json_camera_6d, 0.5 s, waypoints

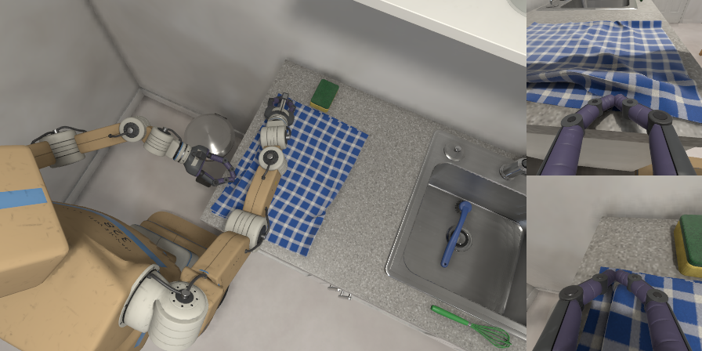R 66 -249 1153, 15 -62 77, 96 29 4, 0, tips 0 -5 147, 0 7 148. L -99 4 1073, 83 42 36, -34 90 -28, 0, tips 0 7 146, 0 -5 147. Camera 1956, 1 -29 -96
{"right": {"position": [0.066, -0.249, 1.153], "rotation": [0.252, -0.732, -0.633, 0.956, 0.290, 0.044], "gripper": 0.000, "thumb": [0.000, -0.005, 0.147], "index": [0.000, 0.007, 0.148]}, "left": {"position": [-0.099, 0.004, 1.073], "rotation": [0.442, -0.116, -0.890, -0.336, 0.898, -0.284], "gripper": 0.000, "thumb": [0.000, 0.007, 0.146], "index": [0.000, -0.005, 0.147]}}

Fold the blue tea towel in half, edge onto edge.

{"right": {"position": [0.065, -0.248, 1.155], "rotation": [0.252, -0.732, -0.633, 0.956, 0.290, 0.045], "gripper": 0.000, "thumb": [0.000, 0.006, 0.141], "index": [0.000, -0.010, 0.140]}, "left": {"position": [-0.099, 0.005, 1.078], "rotation": [0.441, -0.116, -0.890, -0.336, 0.898, -0.284], "gripper": 0.000, "thumb": [0.000, -0.003, 0.141], "index": [0.000, 0.009, 0.140]}}
